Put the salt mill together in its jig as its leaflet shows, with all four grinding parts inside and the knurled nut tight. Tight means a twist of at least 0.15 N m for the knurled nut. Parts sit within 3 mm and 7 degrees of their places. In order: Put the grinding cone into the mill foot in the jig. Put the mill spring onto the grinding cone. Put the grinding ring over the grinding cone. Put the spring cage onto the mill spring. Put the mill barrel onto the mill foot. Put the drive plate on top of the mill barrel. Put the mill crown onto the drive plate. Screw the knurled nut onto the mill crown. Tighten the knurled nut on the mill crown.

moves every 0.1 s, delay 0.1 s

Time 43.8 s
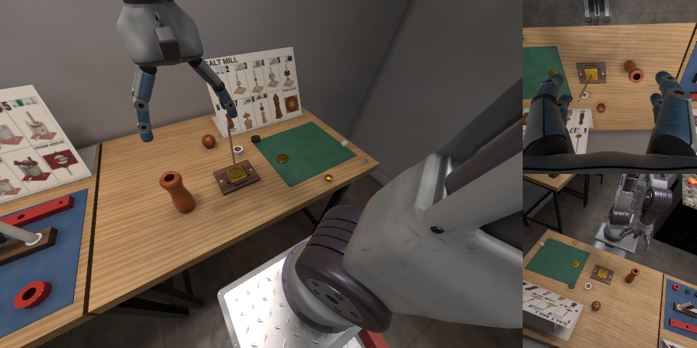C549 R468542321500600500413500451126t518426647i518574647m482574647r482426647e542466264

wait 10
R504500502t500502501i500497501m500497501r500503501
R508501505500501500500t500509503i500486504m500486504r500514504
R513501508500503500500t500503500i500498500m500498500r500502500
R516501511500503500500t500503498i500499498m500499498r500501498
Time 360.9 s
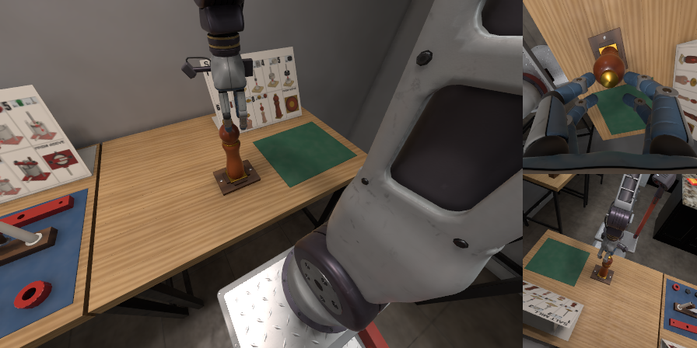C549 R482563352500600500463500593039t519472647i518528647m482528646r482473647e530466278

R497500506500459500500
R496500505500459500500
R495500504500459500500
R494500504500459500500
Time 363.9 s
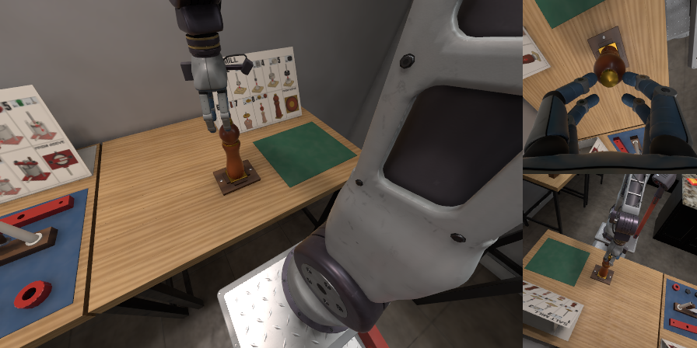C549 R474563350500600500517500401029t519478646i518523647m482523646r482478647e527466279

Ri500495500m500495500r500505500
Ri500498500m500499500r500501500
Rt500507498i500491497m500494498r500508497
Rt500512496i500484494m500487495r500515494
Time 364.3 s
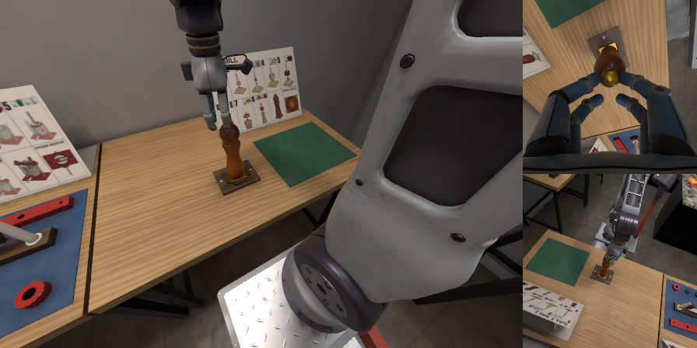C549 R474563350500600500517500401022t519481647i518519647m482517646r482483647e527466279

Rt500515494i500480491m500483492r500518492
Rm500488494
Rt500516494i500479491m500491496
Ri500479492m500492497r500508497
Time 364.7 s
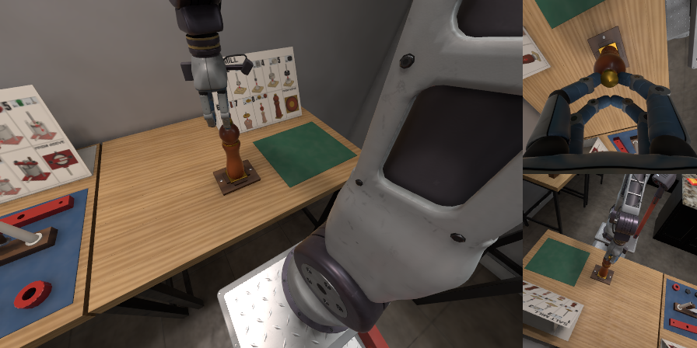C549 R474563350500600500517500401019t519483646i518518646m482506642r482495642e527466279

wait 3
R500500500500502500500
R500500500500504500500
R500501501500507500500
R500501502500511500500
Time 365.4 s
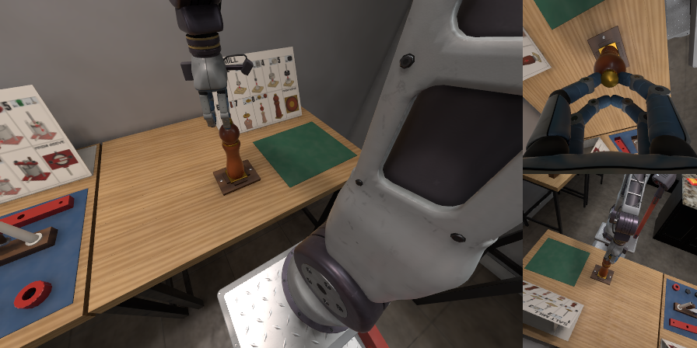C549 R474563350500600500514500401019t519483647i518518647m482506643r482495642e527466280

R500502502500515500500
R500501503500518500500
R500501503500519500500
R500501503500520500500
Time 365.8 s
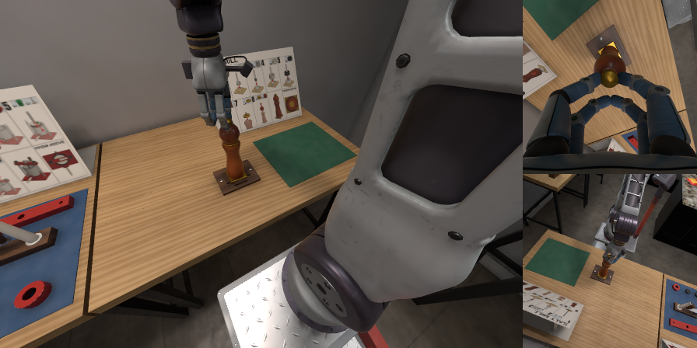C549 R473563351500600500493500400019t519483646i518518646m482506643r482495642e527466280

R500501503500521500500
R501501503500521500500
R501501503500520500500
R501501503500520500500
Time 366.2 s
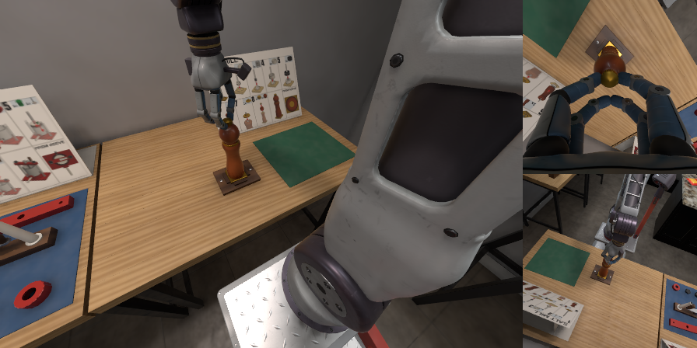C549 R474563352500600500468500405019t519483646i518518646m482506643r482495642e526466281

R501501503500521500500
R501501503500521500500
R502501502500520501500
R502501502500520501500
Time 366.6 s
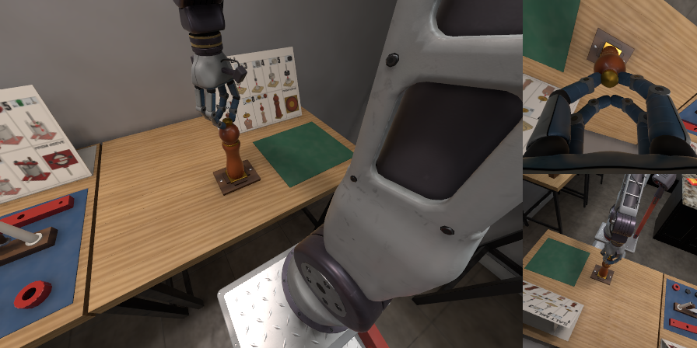C549 R474563353500600500443500418019t519483646i518518646m482506643r482495642e526467282

R502501502500521500500
R502501502500521500500
R502501502500520500500
R503501502500520500500
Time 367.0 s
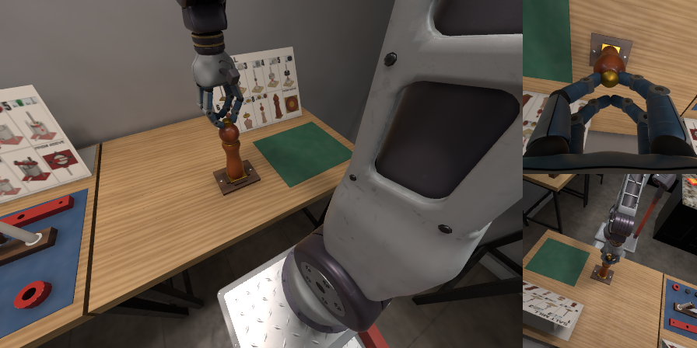C549 R475563354500600500420500440019t519483646i518518646m482506643r482495642e526467282

R503501502500521500500
R503501501500521500500
R502501501500520500500
R502501501500520500500
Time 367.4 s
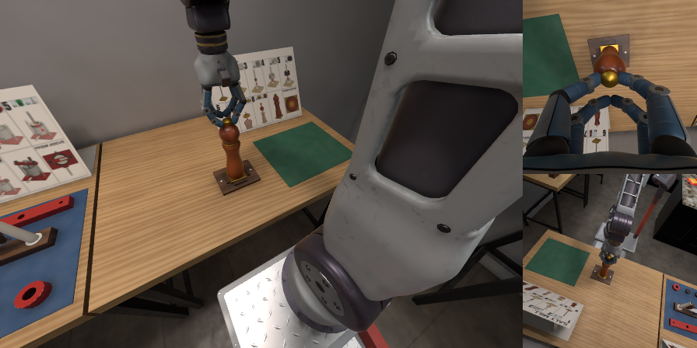C549 R476563355500600500408500462019t519483646i518518646m482506643r482495642e526467282

R503501501500520500500
R503501500500520500500
R503501500500521500500
R503501500501521500500
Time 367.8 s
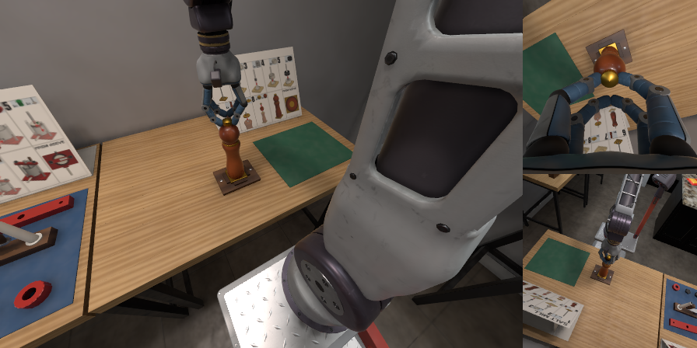C549 R478563355500600500400500492019t519483646i518518646m482506643r482495642e527467282

R503501500501520500500
R503501500500520500500
R503501500500521500500
R503501499500521500500
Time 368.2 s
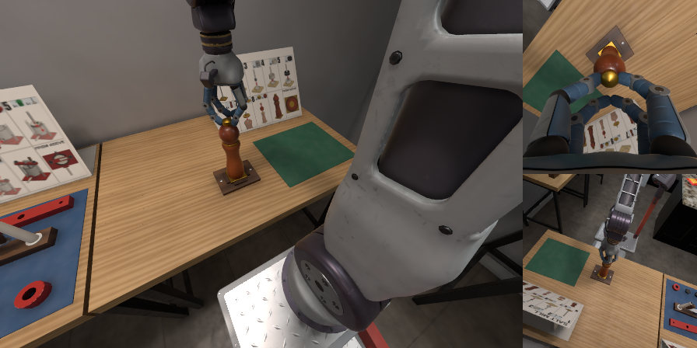C549 R479563355500600500401500517019t519483646i518518646m482506643r482495642e527466281

R502501499501520501500
R502501499500520500500
R502500498500520500500
R502501498500520500500
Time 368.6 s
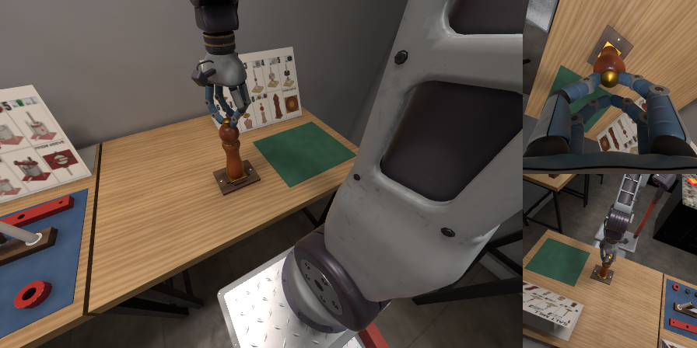C549 R480563355500600500410500544019t519483647i518518646m482506643r482495642e528466281

R503501498501521500500
R502501498500521500500
R502501498500520500500
R502501498500520500500
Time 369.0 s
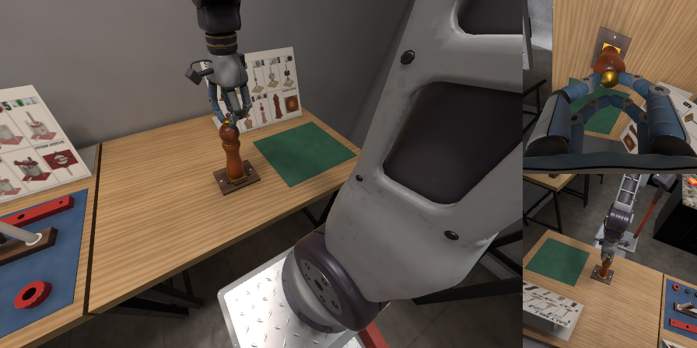C549 R481563354500600500427500568019t519483647i518518646m482506643r482495642e528466280

R502500498500520500500
R501501497500521500500
R501501497500521500500
R501501497500520500500
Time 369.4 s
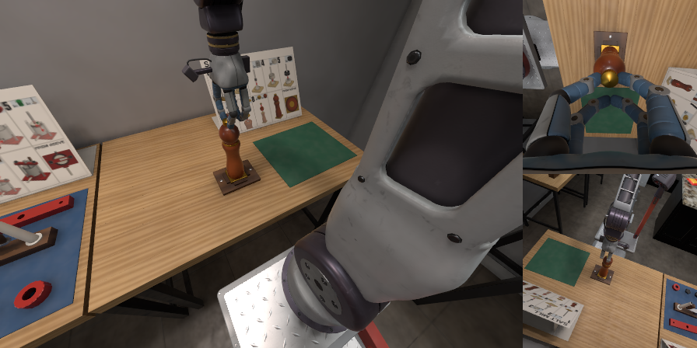C549 R482563353500600500452500588019t519483647i518518646m482506643r482495642e529466278

R501501498500520500500
R501501497500520500500
R500501497500520500500
R500500497500520499500
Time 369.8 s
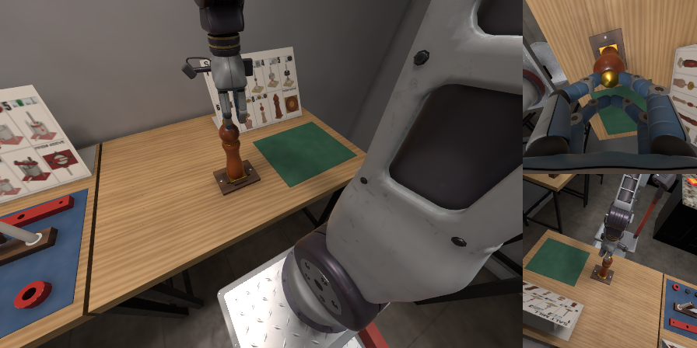C549 R483563352499600500475500597019t519483647i518518646m482506643r482495642e530466278

R500500498500516499500
R500501499501509500500
hold
hold
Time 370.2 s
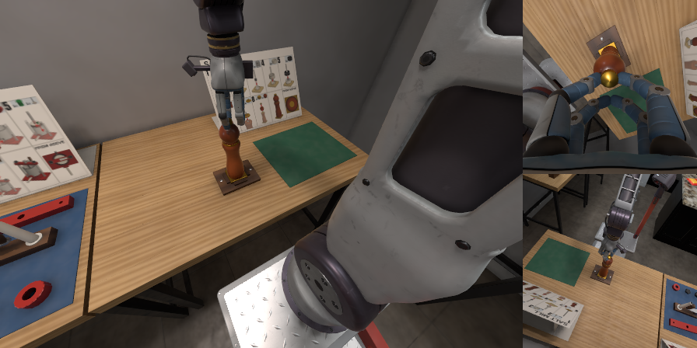C549 R483563351500600500496500600019t519483647i518518646m482506643r482495642e530466277

hold
R499501499500504500500
R499501498500512500500
R499501497500518500500
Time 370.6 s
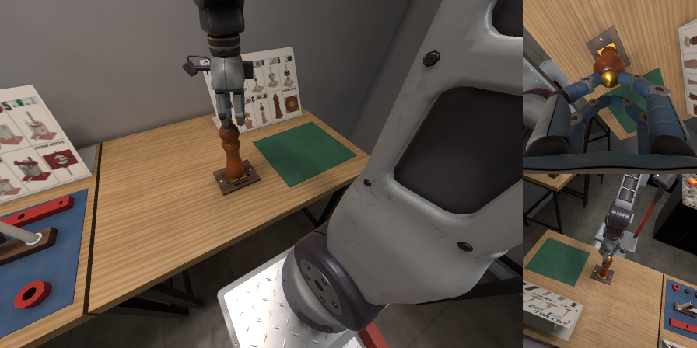C549 R483563351500600500498500600019t519483647i518518646m482506643r482495642e530466276

R500501497500520500500
R499501497500520500500
R499501497500520500500
R499501498500520499500
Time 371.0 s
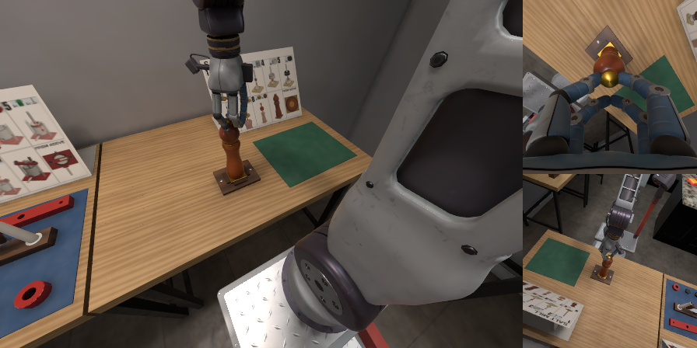C549 R483563350499600500524500597019t519483647i518518646m482506643r482495642e531466275

R499501497499521500500
R498501497500521500500
R498501497500521500500
R498501498500520500500
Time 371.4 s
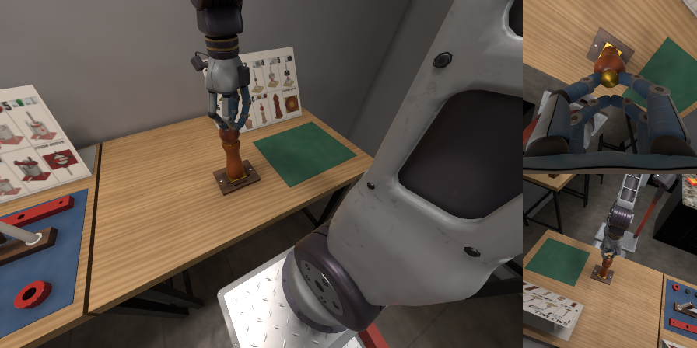C549 R482563348499600500551500586019t519483647i518518646m482507643r482495642e531466275

R498501498500520500500
R498501498500520500500
R497501498500520500500
R497501498500521500500
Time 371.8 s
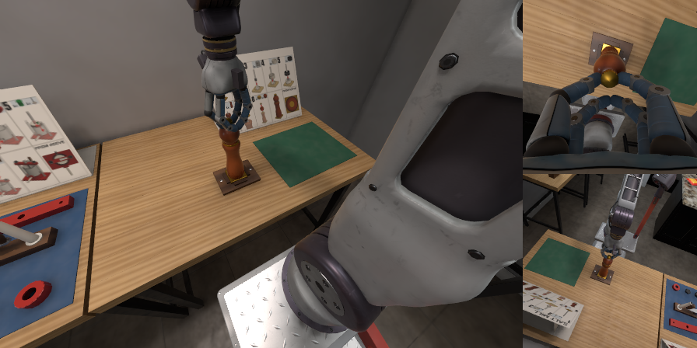C549 R481563347500600500572500569019t519483647i518518646m482506643r482495642e531466275

R497501499500521500500
R497500499499521500500
R497501499499520500500
R497501499500520500500
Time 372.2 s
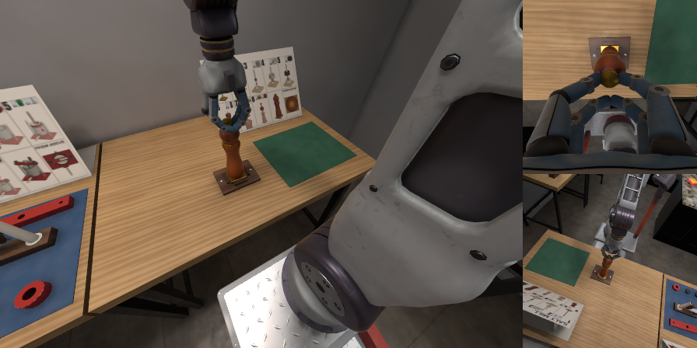C549 R480563347500600500589500545019t519483647i518518646m482507643r482495642e531466275

R497501499500520500500
R497501500500521500500
R497501500500520500500
R497501500500520500500
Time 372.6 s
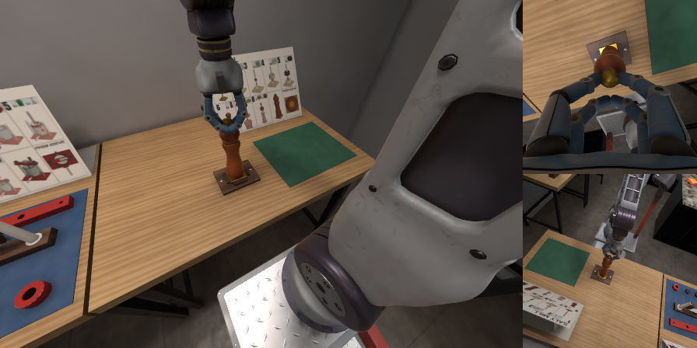C549 R479563346500600500599500515019t519483647i518518646m482506643r482495642e531466275

R497501500500520500500
R496501500500521500500
R497501501500521500500
R497501501499520500500
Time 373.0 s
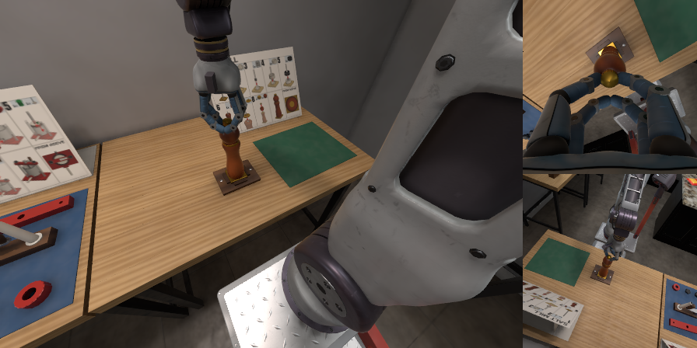C549 R477563346500600501599500487019t519483646i518518647m482506643r482495642e530466275

R497501501499520500500
R497501501500519500500
R498501501500517500500
R498501501500513500500
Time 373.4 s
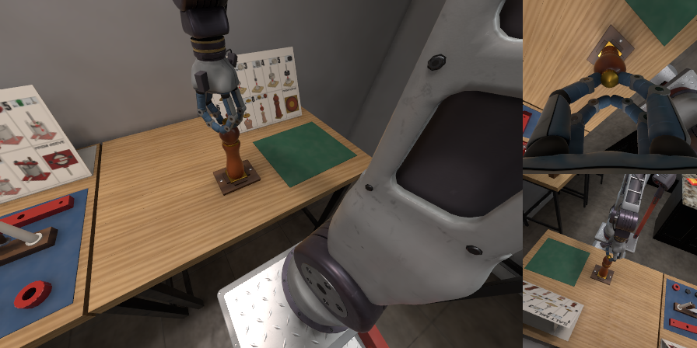C549 R476563346500600500593500463019t518483646i518518647m482507643r482495642e530466276

R499501501500510500500
R499501501500506500500
hold
R500501500
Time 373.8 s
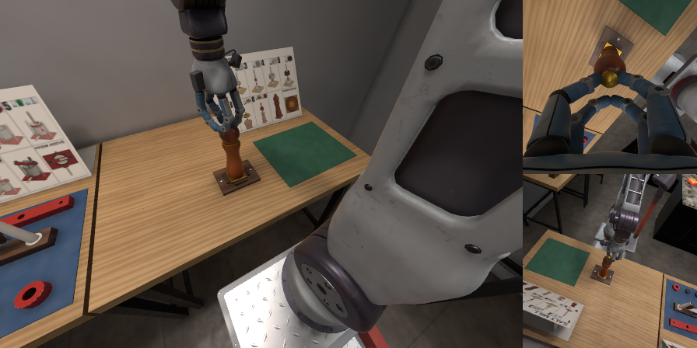C549 R476563347500600501586500450019t518483646i518518647m482506643r482495642e529466277

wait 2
Rt500508497i500489496m500496498r500504498
Rt500501500i500499500m500499500r500501500
Rt500499500i500501500m500501500r500499500
hold
Rt500499500m500501500r500499500
Ri500501500m500501500r500499500
Rt500495499i500505499m500505500r500495500
Rt500491499i500509499m500513502r500486502
